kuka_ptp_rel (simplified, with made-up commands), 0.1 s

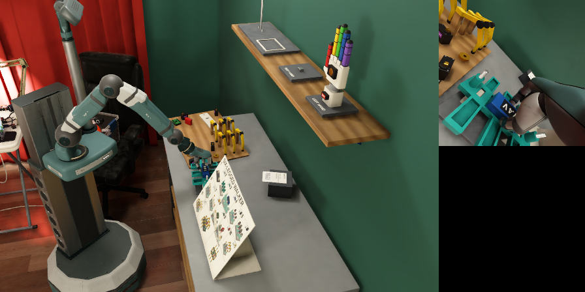R joints -38 37 104 -4 -9, 543 388 81, 15 -1 -99, 70 71 10, 15, tips 16 27 124, 15 68 125, 6 45 63. Torso joints 602. Base. Camera 1499 -715 1258, -50 64 -58, 78 62 0

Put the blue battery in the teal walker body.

PTP_REL {A1 -0.03, A2 -0.26, A3 0.48, A4 -0.25, A5 0.02}
GRIP(0.0)
